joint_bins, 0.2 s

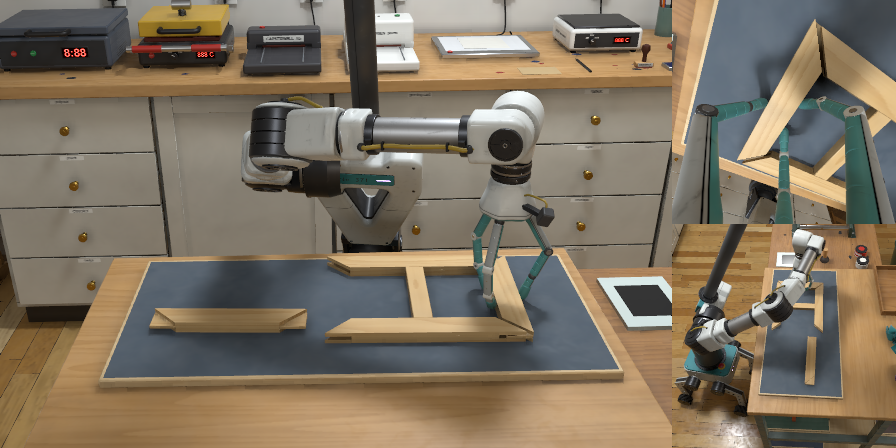R joints 146 -11 -91 67 -61 95 -19, 519 254 28, 0 0 -100, 13 -99 0, 52, tips 0 -35 200, 27 16 199, -27 16 199. Torso joints 56. Camera 1639 150 692, -89 -13 -44, -14 99 -1

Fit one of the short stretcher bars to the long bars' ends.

128 129 128 130 128 128 128 75 128 128 128 128 129 128 128 129 128 128
